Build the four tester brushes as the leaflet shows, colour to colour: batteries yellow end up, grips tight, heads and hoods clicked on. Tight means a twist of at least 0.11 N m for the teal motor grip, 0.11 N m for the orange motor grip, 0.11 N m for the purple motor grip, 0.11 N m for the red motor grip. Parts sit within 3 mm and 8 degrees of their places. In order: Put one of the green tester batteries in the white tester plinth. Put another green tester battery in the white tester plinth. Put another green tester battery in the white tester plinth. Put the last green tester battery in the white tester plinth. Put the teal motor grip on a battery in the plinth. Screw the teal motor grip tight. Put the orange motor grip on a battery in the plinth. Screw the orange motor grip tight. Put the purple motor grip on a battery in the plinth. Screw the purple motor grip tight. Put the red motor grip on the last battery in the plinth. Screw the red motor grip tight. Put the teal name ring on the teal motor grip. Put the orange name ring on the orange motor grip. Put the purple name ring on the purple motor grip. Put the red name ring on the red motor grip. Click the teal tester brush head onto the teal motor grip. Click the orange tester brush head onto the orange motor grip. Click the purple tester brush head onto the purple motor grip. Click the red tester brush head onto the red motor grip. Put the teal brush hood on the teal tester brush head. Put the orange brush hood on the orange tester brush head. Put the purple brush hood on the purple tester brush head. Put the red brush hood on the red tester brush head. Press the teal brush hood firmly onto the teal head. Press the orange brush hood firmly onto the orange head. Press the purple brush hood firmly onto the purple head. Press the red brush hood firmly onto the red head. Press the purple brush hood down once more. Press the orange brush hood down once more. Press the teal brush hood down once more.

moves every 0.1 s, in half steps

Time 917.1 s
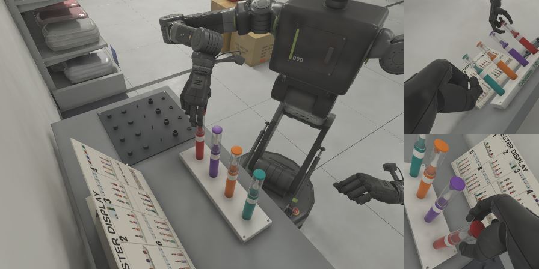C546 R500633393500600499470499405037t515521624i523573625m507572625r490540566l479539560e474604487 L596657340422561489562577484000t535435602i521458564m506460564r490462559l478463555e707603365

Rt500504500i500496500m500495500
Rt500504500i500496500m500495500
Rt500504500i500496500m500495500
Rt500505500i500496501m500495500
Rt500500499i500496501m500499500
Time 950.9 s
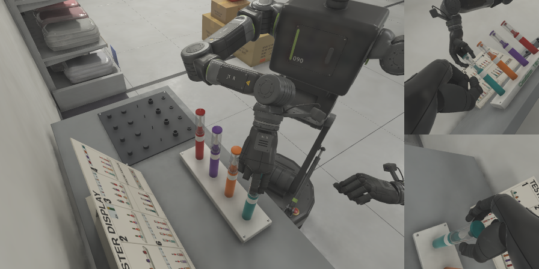C546 R536633336499600500470500405041t515519625i524575626m507575626r490541564l479539558e499602424 L596657340422561489562577485000t535435602i521458564m506460564r490462559l478463555e707603365

Rr500500502l500500502
hold
Rr500499501
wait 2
R500490503
R498480504
R498470504
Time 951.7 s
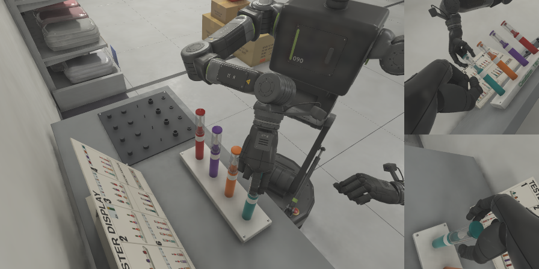C546 R536632336499600500470500405046t515516625i524577626m507578626r490540566l479539560e499601424 L596657340422561489562577485000t535435602i521458564m506460564r490462559l478463555e707603365

R498462501
R500452500
R501446504t500498500i500502500m500502500
R497442515
R495446532
